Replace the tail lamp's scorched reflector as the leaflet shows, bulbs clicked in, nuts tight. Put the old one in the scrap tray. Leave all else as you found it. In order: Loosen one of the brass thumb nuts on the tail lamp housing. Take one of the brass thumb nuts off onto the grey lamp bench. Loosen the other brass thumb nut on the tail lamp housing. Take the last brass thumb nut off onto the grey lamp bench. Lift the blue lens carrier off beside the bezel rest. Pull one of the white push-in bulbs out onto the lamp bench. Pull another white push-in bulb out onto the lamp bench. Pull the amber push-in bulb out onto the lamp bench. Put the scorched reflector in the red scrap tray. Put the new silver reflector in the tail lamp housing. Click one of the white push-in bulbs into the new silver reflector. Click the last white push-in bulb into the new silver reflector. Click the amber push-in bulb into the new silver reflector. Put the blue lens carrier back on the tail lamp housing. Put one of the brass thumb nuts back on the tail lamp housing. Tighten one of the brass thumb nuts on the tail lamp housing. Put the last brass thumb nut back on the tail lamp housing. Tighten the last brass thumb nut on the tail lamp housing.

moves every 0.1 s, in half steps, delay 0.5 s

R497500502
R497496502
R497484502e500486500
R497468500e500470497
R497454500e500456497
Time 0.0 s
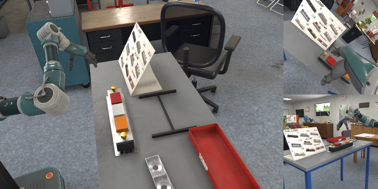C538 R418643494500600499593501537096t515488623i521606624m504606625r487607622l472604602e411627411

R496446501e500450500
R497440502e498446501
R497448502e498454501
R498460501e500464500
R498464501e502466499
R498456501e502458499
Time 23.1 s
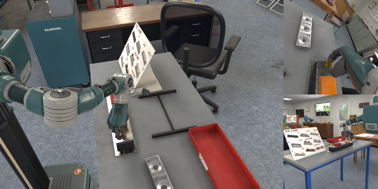C538 R469683419500600499478499402020t515530624i524565625m506564625r490541563l480539557e432610381

R497498502500380500500t504531487i497484495m499483493l500501498
R498498501500380500500t504532486i497483494m499482492
R498498501500378500500m499483492r499501499l500501499e423488415
R497498502500380500500t504531487i498484495r499501499
R497498502500386500500t503529488i498485495m500485493l500501499
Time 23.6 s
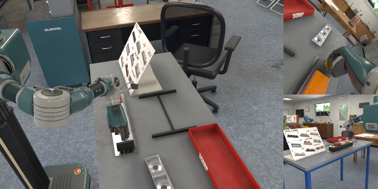C538 R469683419499600499549500413019t515530624i524564625m506564625r490541559l479540553e427602372

R496500501500392500500t502526490i498487496m500487494r500501499
R497500502500408500500t502523492i498488496m500488495e451488466
R497500502500426500500t502521492i498489496m500489495e475474486
R497500502501438502500t501520493
R497502502501442502500t501515496i498492498m501492497
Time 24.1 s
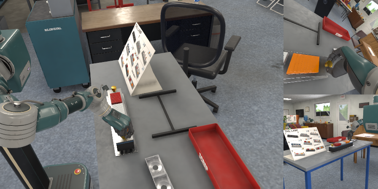C538 R469683419500600499600500497019t516530624i524564625m505563625r490542557l478541551e409600353

R496500501500446500500t501518494i498491497m501490496
R496500501500450500500t502524491i498488496m500488495e506496505
R497502502500452500500t502527490i498486496m499486494e498526494
R497500502500452500500t503531487i498484495m499484493e494550487
R496500501500452500500t502523492i498488497m500488496
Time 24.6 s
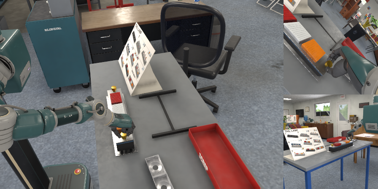C538 R469683419500600500581500559020t515529624i524564625m506564625r490543556l478542551e403594349

R497500502498444501500t502528489i498486495m500486494e505560497
R497500502498426501500t502524492i498487496m500488495e516564506
R496500501500410500500t501523492i498488496
R497500502500394500500
R497500502498384501500t502525491m500487495e574520563
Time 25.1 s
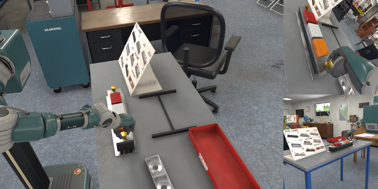C538 R469683419501600500547499588019t515530624i524564625m506564625r490543556l478542551e403599349

R497500502498378501500t503527490i498487496m500486494
R497500502498378501500t503526490e580506586
R498500504498378501500t502523492i498489496m500488495
R498500504498378501500t502525491i498488496m500487495e568494594
R498500504497378500500m500488495
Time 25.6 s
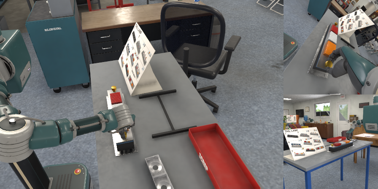C538 R470683419500600500465500594019t515529624i524564625m505564625r490543556l478542551e413610356

R498500504497378500500t502526490e544486577
R498500504497378500500
R498500504497382500500e522482546
R498500504499418498500
hold
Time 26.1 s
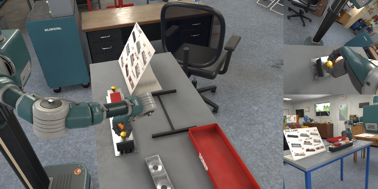C538 R470683419500600501401499517019t516529624i524563625m505563625r490543556l478542551e430610376

R498500501499492498500t499526490i497486495
hold
hold
R498498504t500515495i499492498m500493497
R498498504499508498500t500501500i500499500m500499500
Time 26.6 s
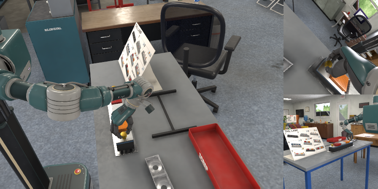C538 R470683419499600501412499452019t517530624i524564625m505563625r490543556l478542551e434607385

R498498501499546498500t500499500i500501500m500501500
R498498501499590498500t500499500i500502500m500502500e488512476
R499498498498616497500t500499500i500502500m500502500
R499500496499622498500t501498500i500502500m500503500e470510443
R499500496499622498500t500493500i500507500m500508500r500498502l500499501
R498498497499622498500t500492500i499506500r500498506l501498505e445502419
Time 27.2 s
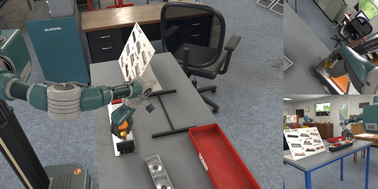C538 R469683420498600501408499461022t517528624i525566626m505564626r490543556l478542551e434608385

R497498500500622497500t499495500m501506500r500500505l500499504
R497498500500624497500t499499500r500499503l500499503e425490411
R497498500500624497500r500500502l500500502
R496498501500622497500r500500502
R497498502500610497500r500500502
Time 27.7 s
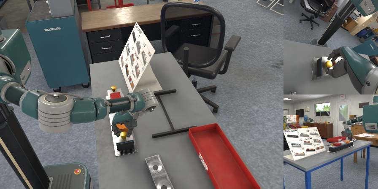C538 R470683419499600500413499549032t516523624i525571626m505570625r490541557l478541551e426610370

R497498502500600497500r500500502l500500502
R498498504500588497500r500500502
R497498502500574497500r500500502e476452487
R497498502500562497500l501500501
R498496504502556499500r500499501e489474495
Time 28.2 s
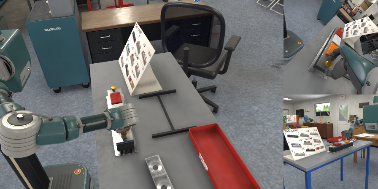C538 R469683418500600500498500600038t515520624i524573626m506574625r490541563l478540556e408608351

R495500506500556500500l501500501e485510489
R495500503500562500500l500499501e488528489
R498498501499566498500e493540493
R500498503500568497500
R500498503500576497500
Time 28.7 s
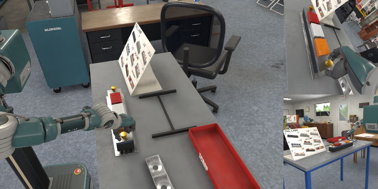C538 R469683418500600500560500580038t515520624i524573626m506574625r490541565l479540558e402600347

R501496504502590499500
R501498504502602499500e558510540
R499500506499612498500
R499498506499618498500
R498500504500620500500e581520580
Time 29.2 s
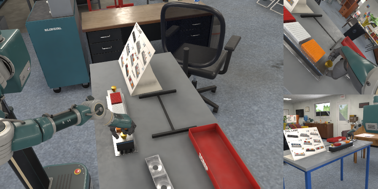C538 R469683419500600500593500538038t515520624i524573626m506574625r490540566l479539559e401607346

R498500501498622501500
R497500502500622503500e565522582
R496502505500622503500e555522579
R498500504500622503500e549488573
R497498502500610503500e542466566
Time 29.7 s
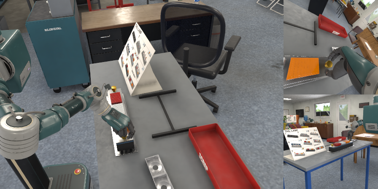C538 R469683419501600501580500441038t515520624i524573626m506574625r490540566l479539559e418611360

R498496501498570501500
R498496501498530501500
hold
Rt500503500i500496500m500496500
Rt500509500i500490500m500491500
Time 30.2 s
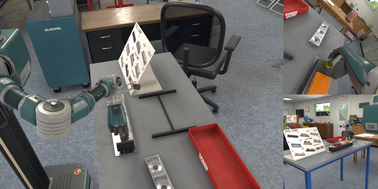C538 R469683419500600500500500400038t515520624i524573626m506574625r490540566l479539559e431611379

Rt500504499i500497499m500498499
Rt501515497i499492498m500493498r500501498l500501498
Rt500502500i500499500m500496500r500501500l501500500
Rt500497501i500502501m500496501r500500501
Rt500505499i500498499m500498499r500500501
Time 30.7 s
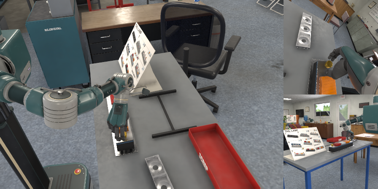C538 R469683419500600499478499402035t515522624i524571626m506572625r490540566l479539559e432610381

Rt502520494i499491497m499493496r500500498l500501498
Rt502523492i499489496m499491495r500500497l500500497
Rt501517495i499492498m499492497r500500497
R497498502500490500500t502519493i498490497m500491496r500500497l501500498e502482499
R497498502502448499500r500500497l501501498
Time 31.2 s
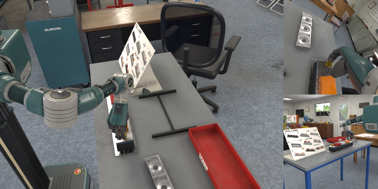C538 R469683419499600499478499402024t515527624i524567625m507566626r490540566l479539559e432610381

R497498502500406500500t502522492i498487497m500488496r500500497l501501498e483454468
R496498501500384500500r500500497l500500498
R498498501500380500500t502526490i498485496m500487495l500500498
R498498501500380500500t502529488i498484495m500486494r500501497l500500498
R498498501500380500500t502531487i498484494m500485494l500501498
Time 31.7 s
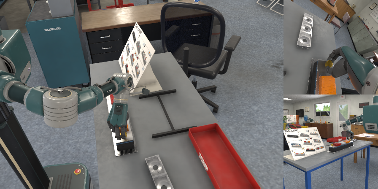C538 R469683419499600500491500400020t516531623i523566625m506565624r490540561l479539556e432607380

R498498501499380498500e423488415
R497498500500380500500t503531487r499501499
R497500500500384500500
R497500500500392500500r499501499l500501499
R497500500500410500500e453484467
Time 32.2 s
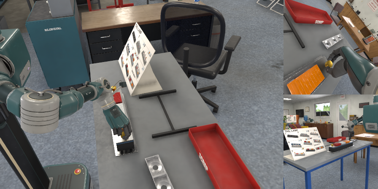C538 R469683419499600500580500440019t515530624i523564625m506564624r491541558l479540552e421601364

R498500501500428500500
R497500502501438502500
R496502501501442502500e503464508
R496502501500446500500e507466510
R498500501498450501500e505494504
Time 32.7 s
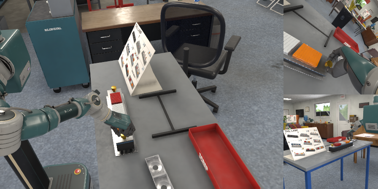C538 R469683419500600499595500531019t516530624i524564625m506564625r490542556l478541551e404599349

R498502501498452501500
R497502502500452500500e494546487
R497502502500452500500e494554487
R498502501500444500500e500560493
R498502501498426501500
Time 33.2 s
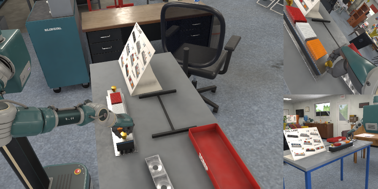C538 R469683419500600500570500572019t515530624i524564625m506564625r490542556l478542551e404593350

R497500502498410501500
R497500502500394503500
R497500502501384502500
R497500502500378500500
R497500502498376501500
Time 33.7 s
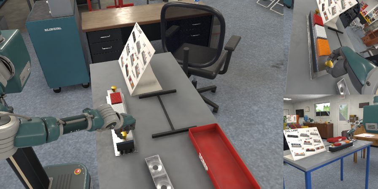C538 R469683419501600500530500596019t516530624i524564625m506564625r490542556l478542551e405604349

R498500504498376501500e573510590
R498500504498378501500e567492592
R498500504497378500500
R498500504496376501500e546488580
R498500504496376501500
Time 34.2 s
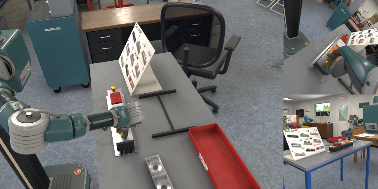C538 R470683419500600501430499571019t516530624i524564625m506564625r490542556l478542551e421611363

R498500504497382500500e523484547
R498500504497420500500
R497500502497464500500
hold
Rt500531486m499487494r500501500
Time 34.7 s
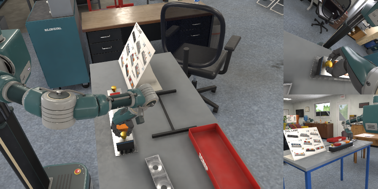C538 R470683419499600501401500485019t516530624i524564625m506564625r490542556l478542551e433608382

hold
Rt500518494i499491497m500492497
R497498502t500501500i500499500m501499500r500499500
R497498502499520498500t501499500i500501500m501501500
R498498501499564498500t500499500i499502500m500501500
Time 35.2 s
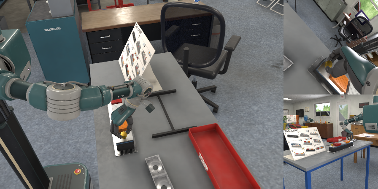C538 R470683419499600501412500452019t517530624i524564625m506564625r490542556l478542551e434607385

R498500501499602498500t500499500i499502500m500502500e488516472
R499500498500618500500t500498500i500502500m500503500
R498498497500622500500t500492500i500507500m500507500r500499502l500499501e467508440
R495498496500622500500r500499506l500498505
R496498498499622498500t499495500i500504500r500499505l500499504
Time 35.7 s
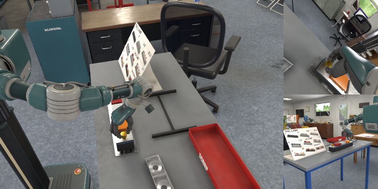C538 R470683420500600501405500468023t516528624i524567625m506565625r490542556l478542551e433608384

R496500501499622498500l501498504e432498413
R496498501502622499500m500501500r500500502l501499504
R496498501502622499500r500500502l501499504e422486420
R496498501502616499500r500500502
R497498502500606497500r500500502
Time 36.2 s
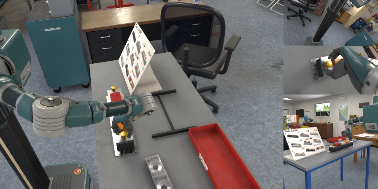C538 R470683419500600500424500565038t516520624i524574625m506572625r490540561l478540555e424610368

R497498502499596498500r500500502
R497498502499582498500r500500502e469462480
R498498504500568497500
R498498504500560497500
R495500503502558499500e488496494
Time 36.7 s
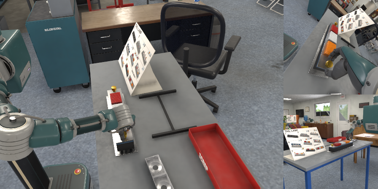C538 R469683418500600500514500599038t515520624i524574625m506573625r490540564l479539559e407607350

R495498503500560500500e486520490
R495498503500564500500e489538491
R498498501499568498500
R501496502500570497500
R501498504500582497500
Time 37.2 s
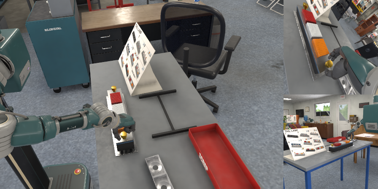C538 R469683419500600500567500574038t515520624i524574625m506573625r490540566l479539559e402600347

R501498504499596498500
R499498506499608498500e567514546
R499500506500614500500
R498500504500620500500
R500498503500622500500e578516580
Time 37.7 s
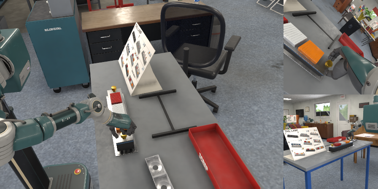C538 R469683419500600500599500515038t515520624i524574625m506573625r490540566l479539559e402607347

R497500502498622501500
R498500504498622501500e560522582
R498500504500622503500e554500580
R497500502500620503500e548464576
R497498502500592503500e534458555
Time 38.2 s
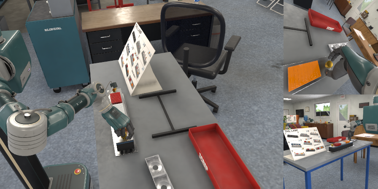C538 R469683419500600501574500432038t515520624i524574625m506573625r490540566l479539559e420611362

R498496501498548501500
hold
R497498500500502500500
Rt500505500i500495500m500495500
Rt500511500i500489500m500489500
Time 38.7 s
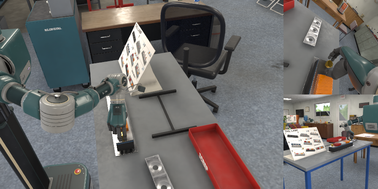C538 R469683420500600500485500401038t515520624i524574625m506573625r490540566l479539559e432609380

R498500504t500503500i500499500m500499500
Rt501514497i499494499m500494498r500500498l500501499
Rt500501500i499500500m500501500r500500501l500500501
Rt500502501i500501501m500501501r500500501l500500501
Rt500507498i499496499m500496499r500501500l501500500
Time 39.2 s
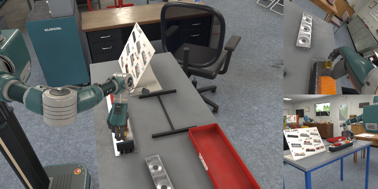C538 R469683419500600500478500402029t515524624i524569625m506569625r490540566l479539559e432608381

Rt502521493i499489497m500490496r500500497l501500497
Rt503531486i498484494m499484493
Ri498485495m499486494r500500497
Rt503531487i498483495m499485494r500500497l500500497
hold
R497498500500472500500m500485494r500500497
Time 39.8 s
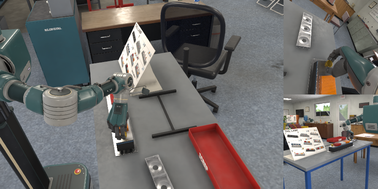C538 R469683420500600500479500402021t515530624i523567625m506566625r490541565l479539559e432608381

R497498500500426500500r500500497l501501498e485480472
R497498500500392500500
R498498501500380500500r500501497l500501498e463470440
R498498501500380500500
R498498501499378498500e440474422
